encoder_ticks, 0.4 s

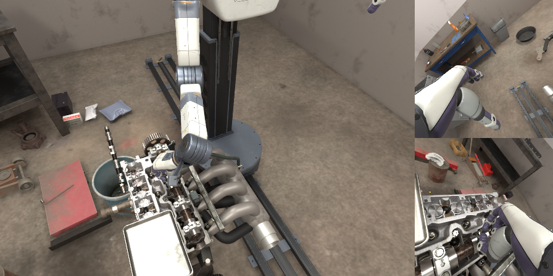R joints 19 9 19 72 -32 -110 112, 428 -475 744, 0 0 -100, -76 -64 0, 0, tips 17 35 106, 19 55 108, 7 45 63, -10 43 56, -22 42 51. L joints 88 3 -49 77 40 -110 50, 624 -13 1259, 0 0 -100, -100 0 0, 96, tips 15 12 123, 21 -106 124, 4 -106 125, -13 -107 122, -28 -104 102. Torso joints 751. Base. Camera 920 -563 1474, -61 29 -74, 44 90 -1
2266,2148,2261,2869,1681,799,3327,0,17,35,106,19,55,108,7,45,63,-10,43,56,-22,42,51,3053,2082,1493,2923,2506,801,2615,96,15,12,123,21,-106,124,4,-106,125,-13,-107,122,-28,-104,102,751,0,0,2048

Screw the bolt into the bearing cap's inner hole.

2224,2159,2226,2927,1697,834,3244,7,17,31,106,20,61,108,7,45,64,-10,43,56,-22,42,51,3053,2083,1494,2926,2506,798,2616,96,15,12,123,21,-106,124,4,-106,125,-13,-107,122,-28,-104,102,750,0,0,2048
